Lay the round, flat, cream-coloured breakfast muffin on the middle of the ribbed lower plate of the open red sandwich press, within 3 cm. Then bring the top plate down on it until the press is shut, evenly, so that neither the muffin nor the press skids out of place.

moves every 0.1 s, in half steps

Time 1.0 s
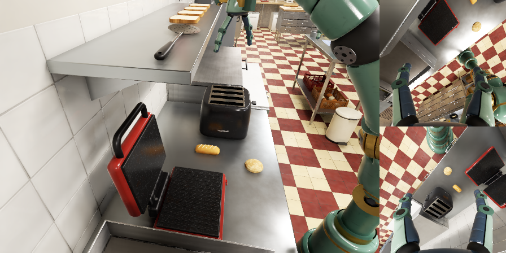C535 R599534418500600500418500442083t500451596i500549597e654521428 L524531373500600500582500558083t500550596i500451597e569519340

R504500500 L504498500
Lt500502499i500498499
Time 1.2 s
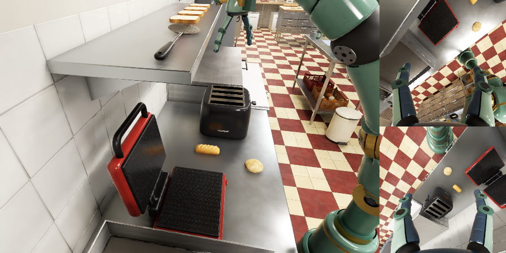C535 R599534418500600500418500442083t500451596i500549597e654521428 L524531373500600500582500558083t500550596i500451597e569519340

Lt500509496i500491496
Lt500517489i500483489
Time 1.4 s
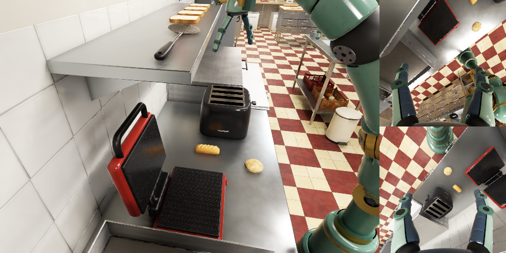C535 R599534418500600500418500442083t500451596i500549597e654521428 L524531373500600500582500558083t500555594i500445595e568519340

R505498498 Lt500519485i500480485
Lt500515487i500484487
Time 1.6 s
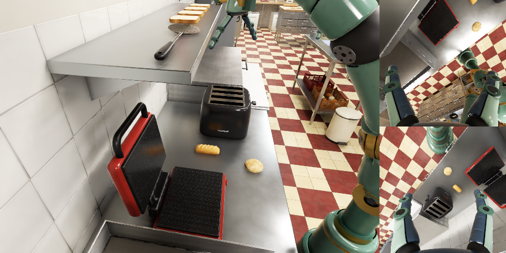C535 R599534418500600500418500442083t500451596i500549597e654521428 L524531373500600500582500558083t500568584i500433586e568519340

hold
hold
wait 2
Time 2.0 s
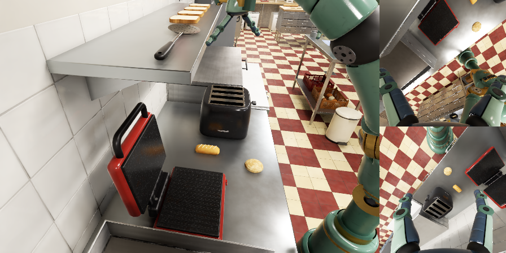C535 R599534418500600500418500442083t500451596i500549597e654521428 L524531373500600500582500558083t500573579i500428581e568519340

L506500496
L504504489500498500500
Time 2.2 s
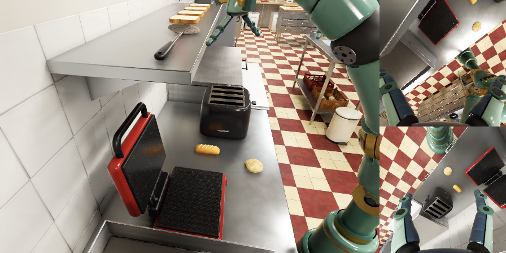C535 R599534418500600500418500442083t500451596i500549597e654521428 L524531373500600500582500558083t500573579i500428581e569519340

L505510476501494498500
L506518464501490498500
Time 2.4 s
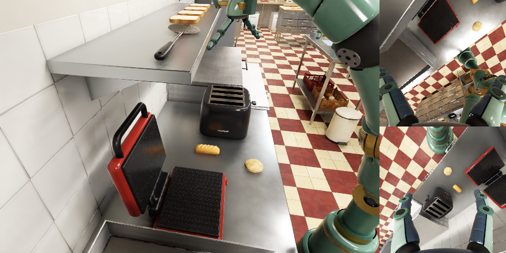C535 R599534418500600500418500442083t500451596i500549597e654521428 L524533370501600500580499560083t500573579i500428581e569519337

L509528454501490496500
L515538450502490494500e495522431
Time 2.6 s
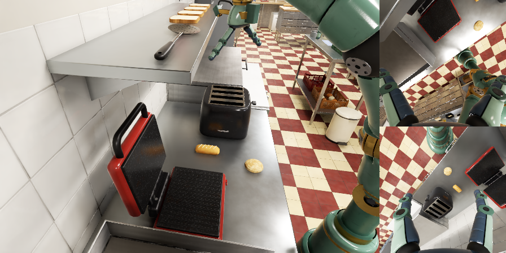C535 R599534418500600500418500442083t500451596i500549597e654521428 L525536365503600501578497563083t500573579i500428581e569520331

L521550452502490494500e492532422
L527560459503492497500e493542420
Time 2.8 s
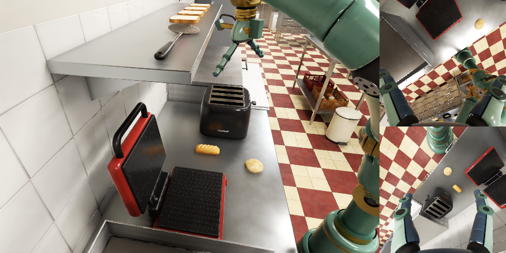C535 R599534418500600500418500442083t500450596i500549597e654521428 L527542360505600502575495566083t500573579i500428581e568523322

L537568472505498498500e493550424
L546570488507504498500e490558432
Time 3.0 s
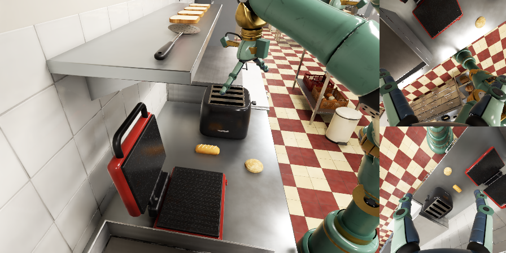C535 R599534418500600500418500442083t500450596i500549597e654521428 L531550357505600504575493566083t500573579i500428581e568529313

L551566501508508501500e487564441
L558562512511510504500e484566453
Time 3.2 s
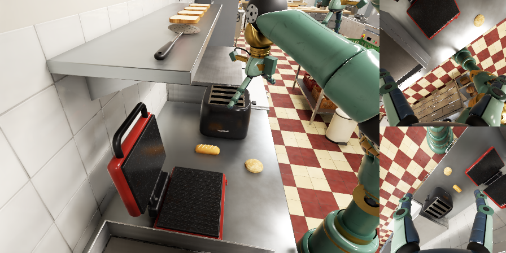C535 R599534418500600500418500442083t500450596i500549597e654521428 L536557358505600508577492563083t500573579i500428581e566536307

L561554520512512507500e483566466
L560544523512514507500e483560478
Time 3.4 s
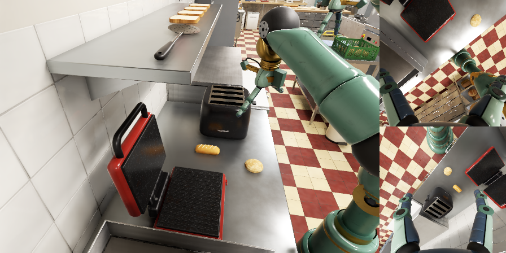C535 R599534418500600500418500442083t500450596i500549597e654521429 L542563361502599512580491559083t500573579i500428581e565543302

L553534523510514508500e485546490
L544524519508512507500e487536495
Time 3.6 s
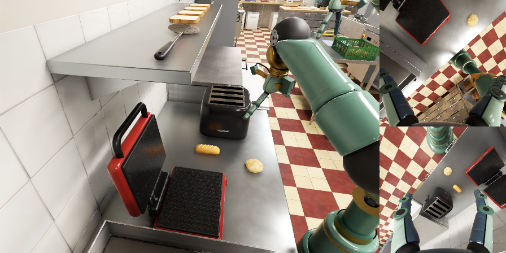C535 R599534418500600500418500442083t500450596i500549597e654521428 L547566363500599515583492554083t500573579i500428581e563548301

L534514513507508505500e491526496
L521508506505504504500e494516500
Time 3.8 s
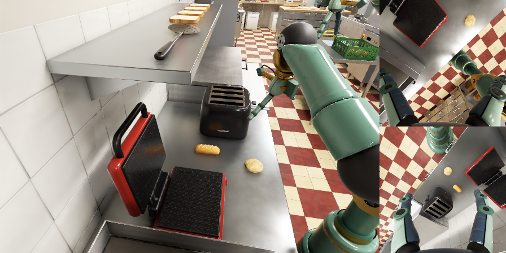C535 R599534418500600500418500442083t500450596i500549597e654521428 L550568365499598518585492552083t500573579i500428581e562551301

hold
hold
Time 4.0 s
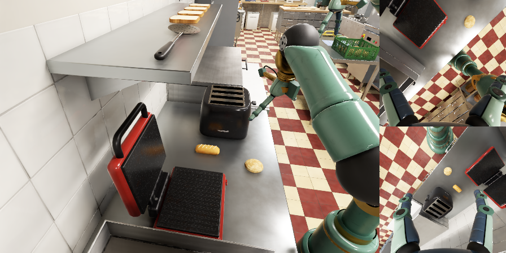C535 R599534418500600500418500442083t500450596i500549597e654521428 L550568365498598518585492552083t500573579i500428581e562552300

hold
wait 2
L507496498
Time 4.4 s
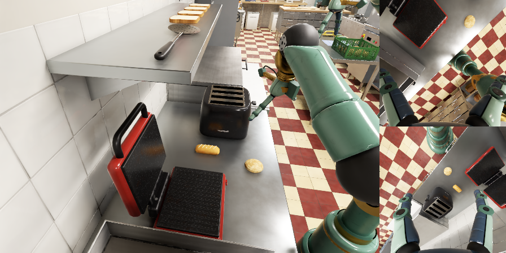C535 R599534418500600500418500442083t500450596i500549597e654521428 L550568365498598518585492552083t500573579i500428581e562552300

hold
hold
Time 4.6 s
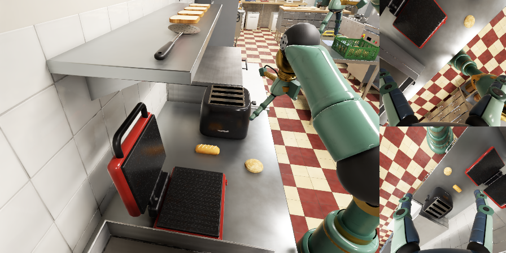C535 R599534418500600500418500442083t500450596i500549597e654521428 L550568365498598518585492552083t500573579i500428581e562552300

hold
hold
L500502500501500498500
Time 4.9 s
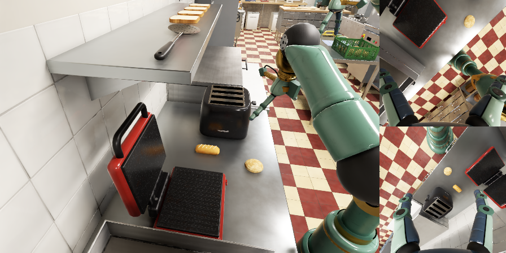C535 R599534418500600500418500442083t500450596i500549597e654521428 L550568365498598518585492552083t500573579i500428581e562552300

L489514506503498497500
L477530515506498496500e480530514
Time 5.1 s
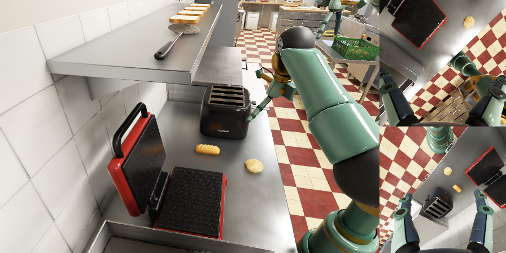C535 R599534418500600500418500442083t500450596i500549597e654521428 L548570366500598520585490552083t500573579i500428581e561553301

L466546525507496494500e471546519
L459566538507496492500e465558529
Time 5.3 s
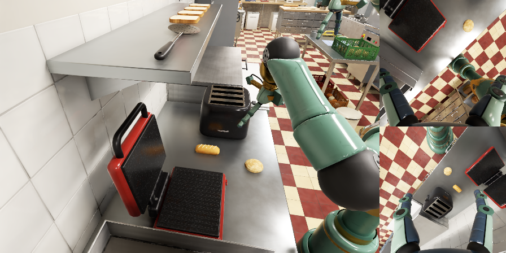C535 R599534418500600500418500442083t500450596i500549597e654521428 L544576369502597522583486553083t500573579i500428581e558557303

L456586547507496492500e459572538
L460606557506496491500e462586547
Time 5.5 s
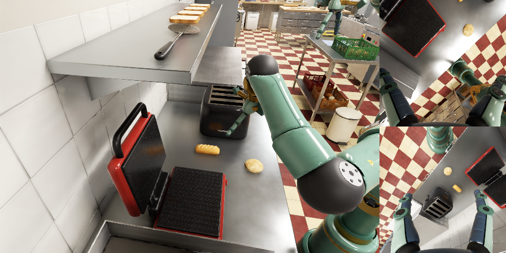C535 R599534418500600500418500442083t500450596i500549597e654521428 L539586375505597525582482554083t500573579i500428581e554565306

L472622573503498493500e464596563
L487638583500502494500e472598571
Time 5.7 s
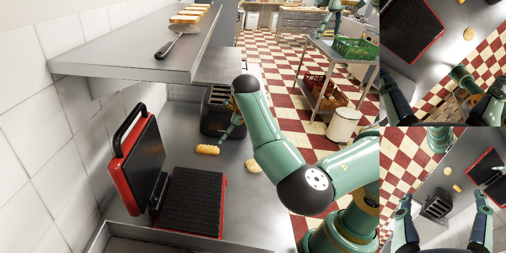C535 R599534418500600500418500442083t500450596i500549597e654521428 L536600383508596525581479554083t500573579i500428581e550575312

L506646595497508497500e482598583
L530648600496514500500e493598594
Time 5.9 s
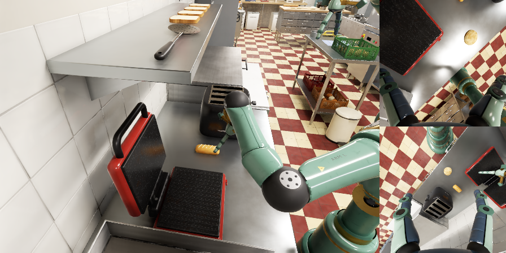C535 R599534418500600500418500442083t500450596i500549597e654521428 L537616393510597523583479551083t500573579i500428581e548585321

L553644605494520504500e505592597
L571634603494524509500e517584599
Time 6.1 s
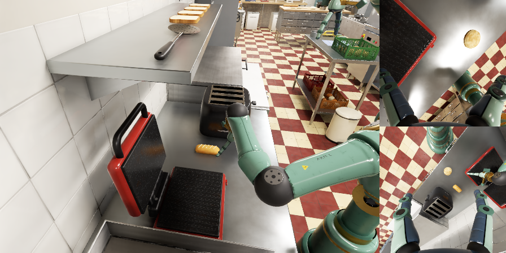C535 R599534418500600500418500442083t500450596i500549597e654521428 L543632405511597520587481545083t500573579i500428581e549595331

L586618598497528514500e526574598
L597602592499530514500e534562593
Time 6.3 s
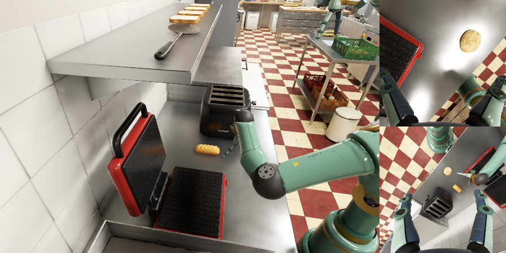C535 R599534418500600500418500442083t500450596i500549597e654521428 L552644415508598518593486535083t500573579i500428581e551603342

L599584582502530516500
L595564570504530517500
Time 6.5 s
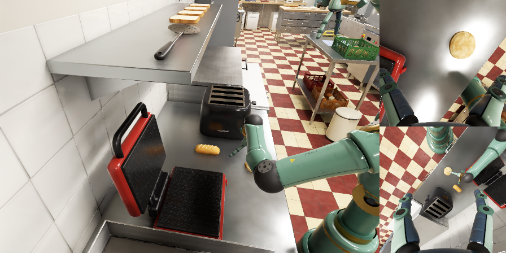C535 R599534418500600500418500442083t500450596i500549597e654521428 L563653424504598518597491524083t500573579i500428581e555609351

L585546557504526517500
L569532544504522512500
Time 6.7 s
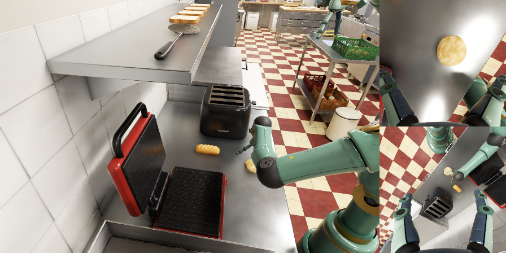C535 R599534418500600500418500442083t500450596i500549597e654521428 L571658430500598519599497515083t500573579i500428581e560613358

L550520530503516508500
L530510516502510505500
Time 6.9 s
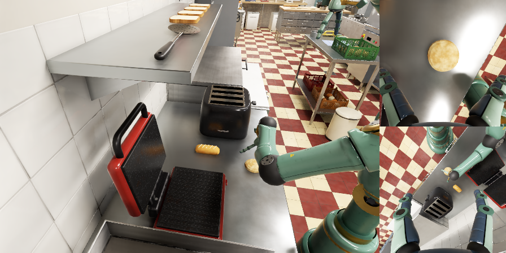C535 R599534418500600500418500442083t500450596i500549597e654521428 L575660433499598520600499510083t500573579i500428581e562614362

hold
hold
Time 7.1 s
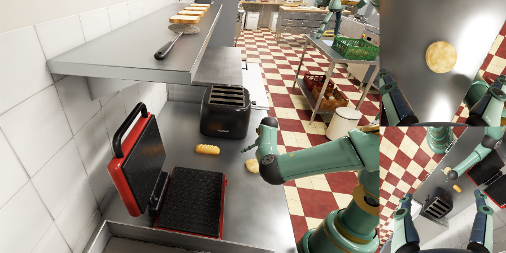C535 R599534418500600500418500442083t500450596i500549597e654521428 L576660433498598520600500509083t500573579i500428581e563615362

hold
hold
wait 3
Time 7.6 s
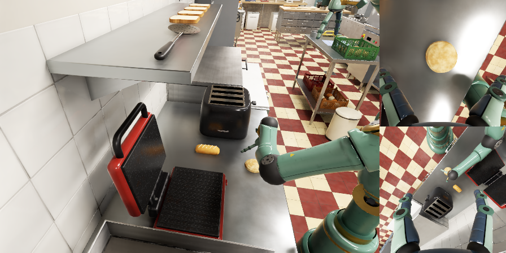C535 R599534418500600500418500442083t500450596i500549597e654521428 L576660433499598520600500509083t500573579i500428581e563615362

L501512498491500501500
L499528497483500500500t500497503i500505504
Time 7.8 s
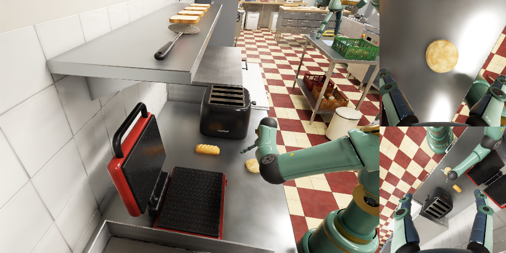C535 R599534418500600500418500442083t500450596i500549597e654521428 L576662433498599516600500509083t500573579i500428581e563615363

L500536500477500499500t500488510i500511508
L498542499475500499500
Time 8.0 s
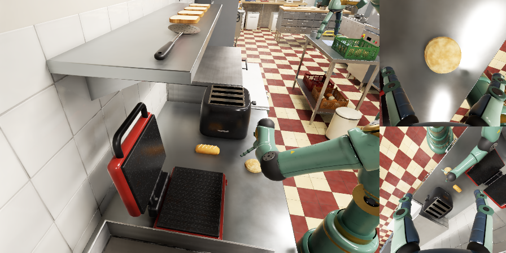C535 R599534418500600500418500442083t500450596i500549597e654521428 L575666433499600507600500509083t500566585i500435588e565615367

L501548498481500499500t500491507
L501552498490500498500t500495504i500508505
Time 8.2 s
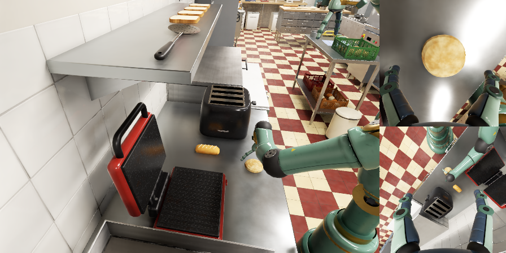C535 R599534418500600500418500442083t500450596i500549597e654521428 L575672433500600501600500509083t500561589i500439589e567615370

L501546498t500495503i500505503
L503536499t500495503i500504503
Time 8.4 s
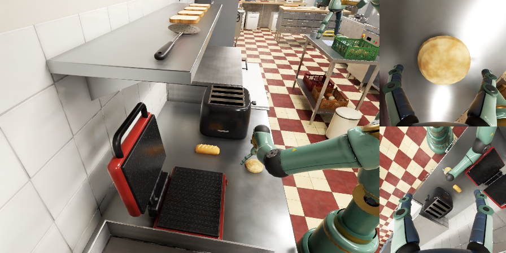C535 R599534418500600500418500442083t500450596i500549597e654521428 L575677432500600500600500509083t500558591i500443592e570617371

L503520499t500494503i500503501
Lt500494503i500504502
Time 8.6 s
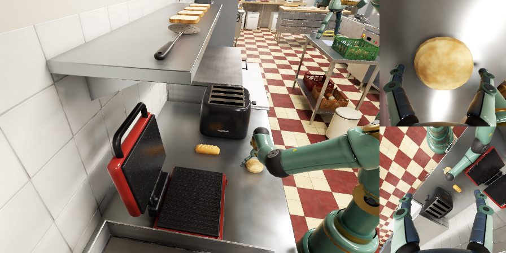C535 R599534418500600500418500442083t500450596i500549597e654521428 L575679433500600500600500509083t500555593i500445593e571617372

Lt500499501
Lt500499501i500505503
